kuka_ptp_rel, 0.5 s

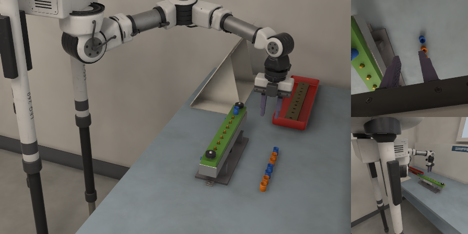R joints -59 99 98 86 80 83 66, 791 166 141, 0 0 -100, 100 -2 0, 34. Torso joints 686. Base. Camera 921 -1127 797, -29 83 -47, 94 34 3

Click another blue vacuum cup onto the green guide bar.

PTP_REL {A1 5.77, A2 -6.63, A3 4.84, A4 -8.10, A5 4.33, A6 -4.98, A7 1.85}
